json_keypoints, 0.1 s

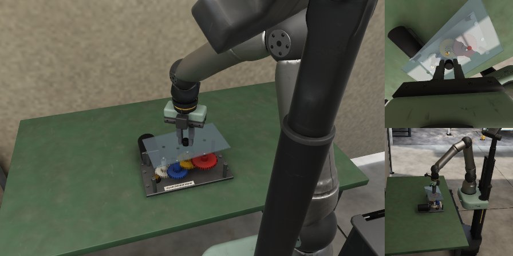R 420 163 131, 0 0 -100, -48 -87 0, 21. Base. Camera -287 332 750, 76 -20 -62, -26 -97 0
{"arm": {"points": [419.7, 162.5, 251.5, 429.8, 180.3, 131.5, 410.1, 144.7, 131.4]}, "base": [0.0, 0.0, 0.000]}

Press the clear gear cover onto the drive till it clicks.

{"arm": {"points": [412.7, 167.5, 244.4, 418.5, 175.8, 124.5, 407.5, 159.2, 124.4]}}
